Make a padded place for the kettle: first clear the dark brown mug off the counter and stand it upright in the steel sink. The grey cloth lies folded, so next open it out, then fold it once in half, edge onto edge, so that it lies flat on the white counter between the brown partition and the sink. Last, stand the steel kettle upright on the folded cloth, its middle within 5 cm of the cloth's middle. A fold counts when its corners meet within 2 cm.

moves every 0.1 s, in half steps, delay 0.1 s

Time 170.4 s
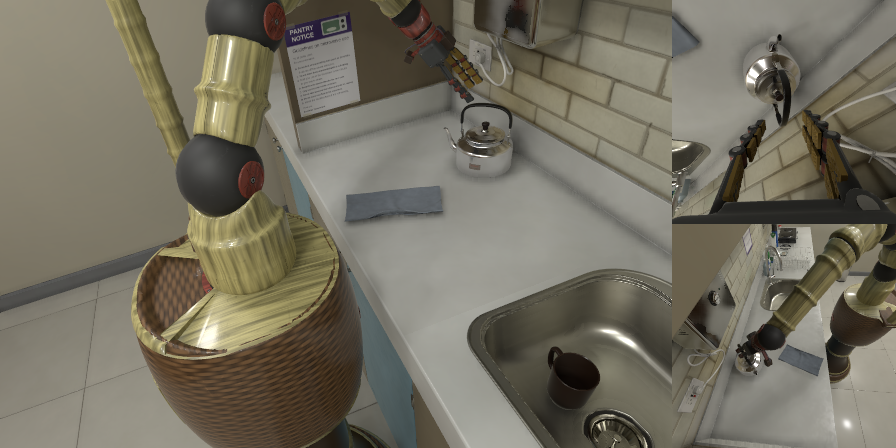C537 R573621550560580497538475589060e485515472

R525528498502502499500
R532542496
R535542497502502499500
R534542493
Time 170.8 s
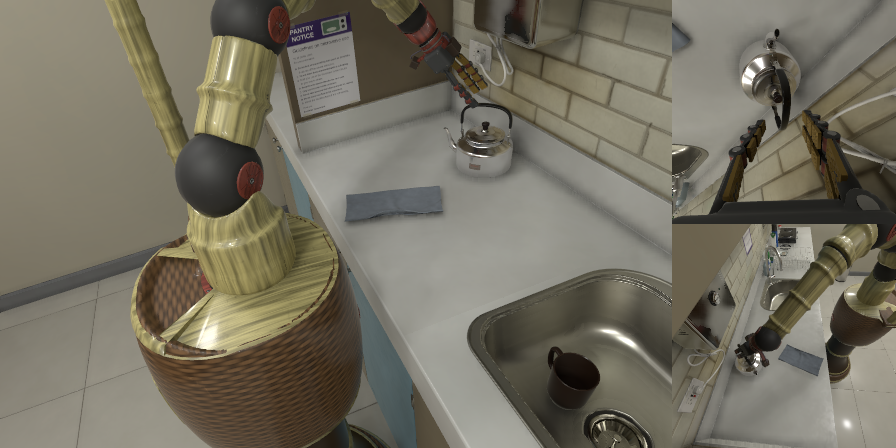C537 R579628551560580496539474588060e490522474

R530536495
R523530495
R520524496
R511512494
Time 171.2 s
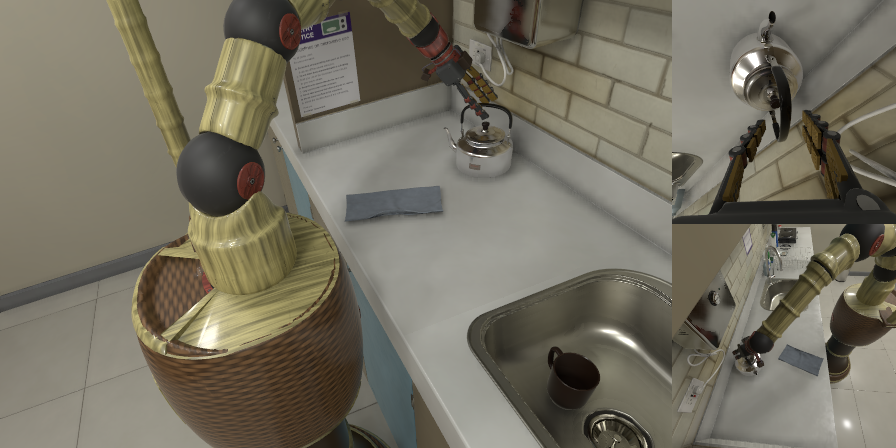C537 R585636551560580496540474588060e493527476

hold
hold
R497494497500500500460
R497496497500500500460
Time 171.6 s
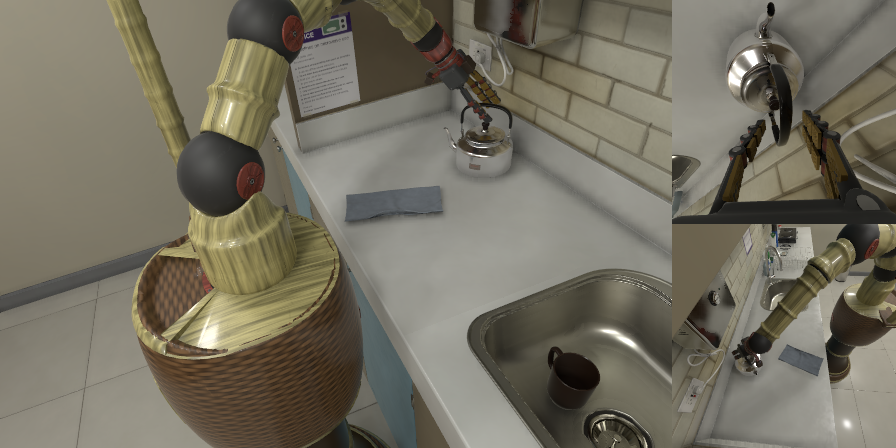C537 R586638550560580496540474588060e495528476

R499496498500500500460
R499496496
R499496496502500499460
R497496497502500499460
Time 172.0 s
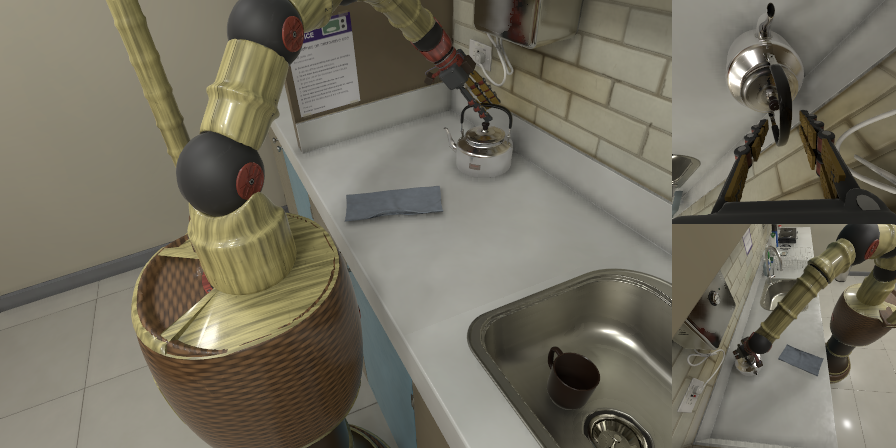C537 R586638550560580496540474588047e495529476

R497494497500500500462
hold
R499496496
hold
